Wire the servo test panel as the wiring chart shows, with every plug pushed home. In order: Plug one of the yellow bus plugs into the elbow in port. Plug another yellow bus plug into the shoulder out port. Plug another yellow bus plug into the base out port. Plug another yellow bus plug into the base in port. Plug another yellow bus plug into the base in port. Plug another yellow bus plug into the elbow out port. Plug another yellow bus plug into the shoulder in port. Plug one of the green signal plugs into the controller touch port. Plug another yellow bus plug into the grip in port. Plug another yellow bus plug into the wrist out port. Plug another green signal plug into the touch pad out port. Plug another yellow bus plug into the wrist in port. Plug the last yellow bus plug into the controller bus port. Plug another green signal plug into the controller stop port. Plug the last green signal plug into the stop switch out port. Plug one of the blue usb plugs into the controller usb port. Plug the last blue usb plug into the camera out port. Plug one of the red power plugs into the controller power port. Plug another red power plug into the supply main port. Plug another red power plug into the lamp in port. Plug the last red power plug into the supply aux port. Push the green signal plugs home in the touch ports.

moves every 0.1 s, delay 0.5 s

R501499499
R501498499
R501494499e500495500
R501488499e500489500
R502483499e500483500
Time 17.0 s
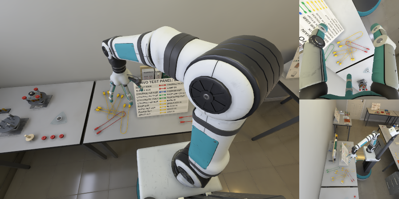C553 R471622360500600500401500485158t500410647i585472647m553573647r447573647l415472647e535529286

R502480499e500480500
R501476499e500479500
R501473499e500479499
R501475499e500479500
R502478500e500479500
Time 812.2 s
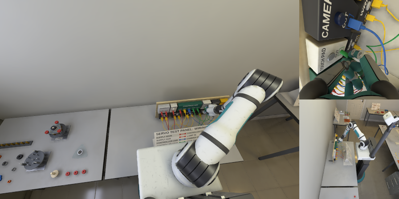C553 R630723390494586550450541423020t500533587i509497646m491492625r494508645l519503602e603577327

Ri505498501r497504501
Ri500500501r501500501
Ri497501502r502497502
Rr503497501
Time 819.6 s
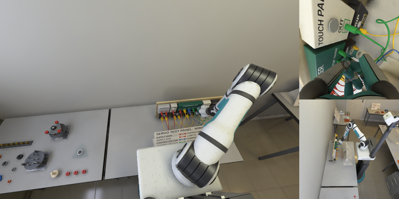C553 R613723388489586549448538423020t500533588i507494644m491492625r493506646l519503602e597574330

Ri497504501
hold
Rr501499500
hold
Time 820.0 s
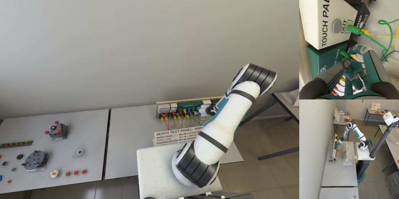C553 R613723388489586550449538423027t500532587i518490644m491492625r486515645l519503602e597573330

hold
R499489496499503499500
R499478494498506499500
R494468490494515498500
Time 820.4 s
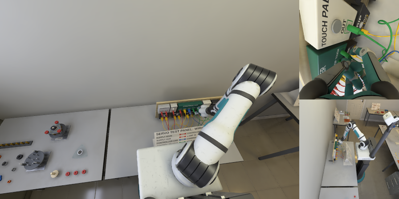C553 R613723388489586550449538423025t500533587i516495646m491492625r490514646l519503602e597573330

R487464486489523497500
R477464481486526495500
R469467477485527494500
R464471474485525494500
R462475473485522495500
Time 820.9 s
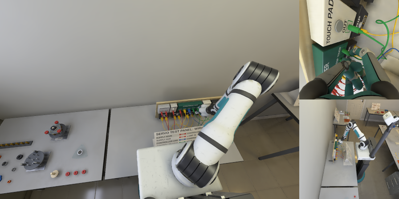C553 R613719387492587549446537425025t500532587i515495646m491492625r490513647l519503602e595569328

R461479473485520495500
R460480473486520495500
R461480473486521495500
R462480473487522496500
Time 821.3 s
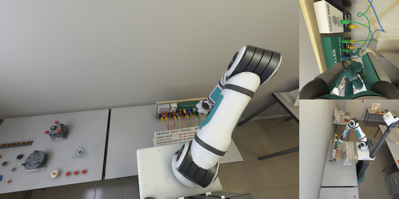C553 R605704380513594531423529443025t500533587i515495646m491492625r490513647l519503602e577552324

R463482473487524497500
R466485473488527499500
R470491474489530500500
R476497476489531501500
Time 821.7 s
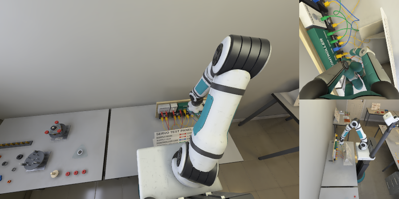C553 R589694368527596505410527464025t500532587i515495646m491492625r490513647l519503602e560543320

R486505481491528502500
R494511486493525502500
R499513490496519502500
R502511492497513501500
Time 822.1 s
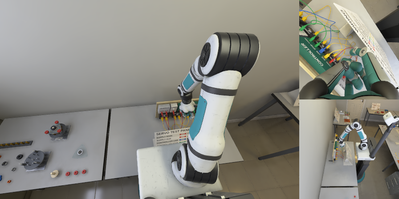C553 R574686356528593478404527493025t500533587i515495646m491492625r490513647l519503602e551540317

hold
R501501498500502501500
R500500499
R500500499500500500500
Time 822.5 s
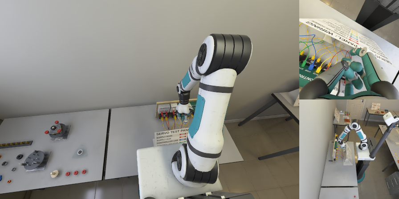C553 R566687347513589457409528530025t500532588i515495646m491492625r490513647l519503602e552544322

hold
hold
hold
hold
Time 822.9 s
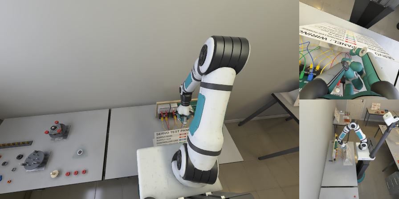C553 R566690345507588454413527540025t500532587i515495646m491492625r490513647l519503602e555546325

R502500498
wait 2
R501499499
hold
R501501499
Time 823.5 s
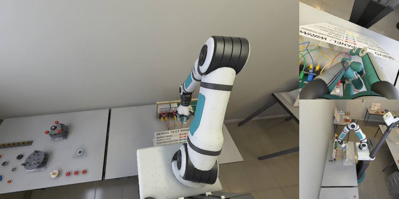C553 R566691345507588454413527540025t500532587i515495646m491492625r490513647l519503602e555546325

R502510494
R502519489
R502522488
R502519489
R502510492
R501502496
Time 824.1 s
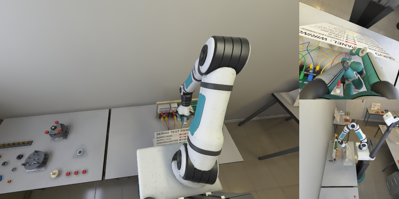C553 R566691345507588454413527540025t500533588i515495646m491492625r490513647l519503602e555546325

hold
hold
hold
Ri487504496r509489495
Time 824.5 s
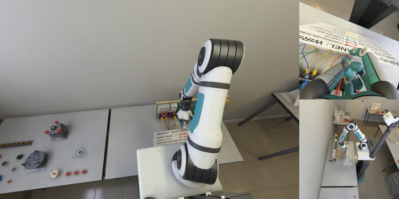C553 R567700340507588453413528540024t500532587i515495646m491492625r490513647l519503602e557551330

hold
Ri487504495r508489495
Ri486505493r504493497
Ri485506491r507490494
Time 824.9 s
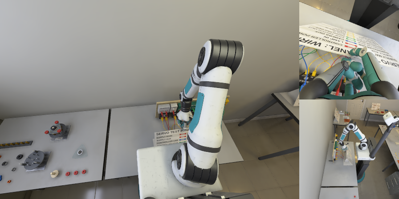C553 R567700340507588454413527540025t500533587i515495646m491492625r490513647l519503602e557551331

Ri484507490r510487491
Ri482509486r512487488
Ri482511485r515486485
Ri483513486r516487485
Ri483514485r517488485
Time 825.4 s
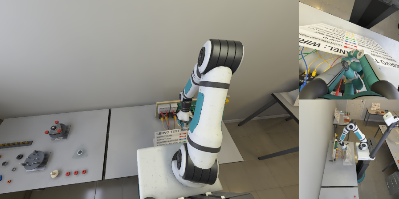C553 R567700340507588454413528540018t500532587i507496645m491492625r495505644l519503602e557551331

R501500499
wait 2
R500497500
R499495503
R498493509
R497493515
R496495521
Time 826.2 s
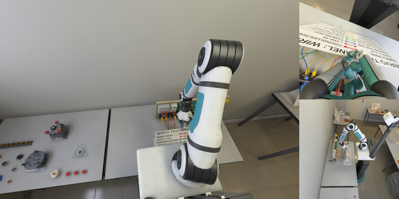C553 R567700340507588454413528540017t500532587i507497645m491492625r496504644l519503602e557551331

R496498522
R496503520
R497506517
R498505512
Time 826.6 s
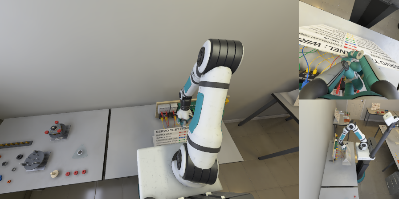C553 R566699343507588454412528540018t500533587i507498645m491492625r496505645l519503602e556550330

R499504507
hold
R501502501
hold
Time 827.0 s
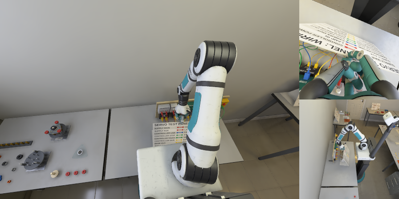C553 R564699352507588453412528540018t500532587i508498645m491492625r496505645l518503602e555553333

hold
hold
hold
hold
